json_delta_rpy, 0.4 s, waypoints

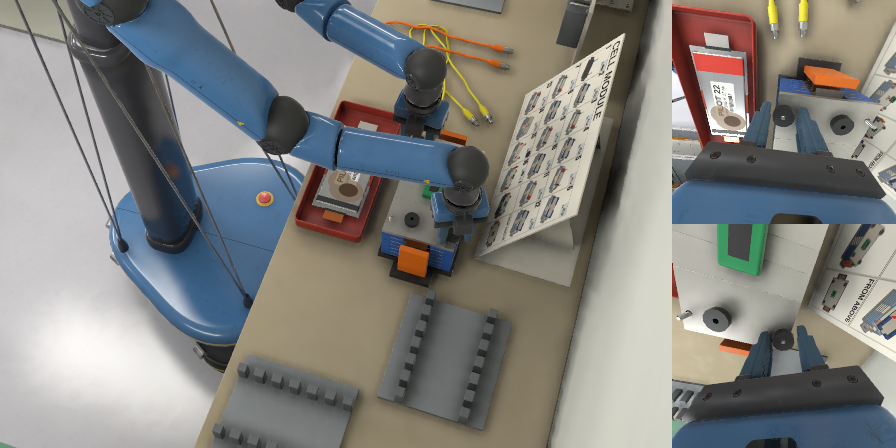R 633 -175 121, 0 0 -100, 91 42 0, 37. L 513 6 120, 0 0 -100, 100 -8 0, 37. Base. Camera 704 -1035 1677, -16 46 -87, 95 31 -2

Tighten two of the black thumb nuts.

{"right": {"position": {"x": 0.2, "y": -0.1, "z": 0.2}, "rotation": {"roll": 0.0, "pitch": 0.0, "yaw": 50.6}}, "left": {"position": {"x": -0.3, "y": 0.6, "z": -0.8}, "rotation": {"roll": 0.0, "pitch": 0.0, "yaw": 50.5}}, "base": {"forward": 0.1, "left": -0.2, "turn_left": 0.0}}
